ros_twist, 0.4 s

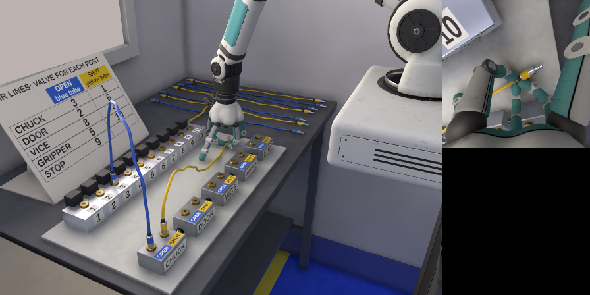R 554 -196 868, 0 0 -100, -98 -18 0, 6, tips 0 -10 133, 113 -37 129, 7 9 133, -7 9 133, -113 -37 129. Base. Camera 56 757 1442, 42 -77 -47, -88 -47 -1

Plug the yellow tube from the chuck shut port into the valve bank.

twist: {linear: {x: 0.001, y: 0.001, z: 0.000}, angular: {x: 0.00, y: 0.00, z: 0.00}}
gripper: {position: 0.000}
thumb: {thumb_x: 0.000, thumb_y: 0.007, thumb_z: -0.008}
index: {index_x: -0.006, index_y: 0.003, index_z: 0.006}
middle: {middle_x: -0.003, middle_y: -0.005, middle_z: -0.008}
ring: {ring_x: 0.003, ring_y: -0.007, ring_z: -0.008}
little: {little_x: 0.004, little_y: 0.003, little_z: 0.004}
cmd_vel: {linear: {x: 0.000, y: 0.000}, angular: {z: 0.000}}
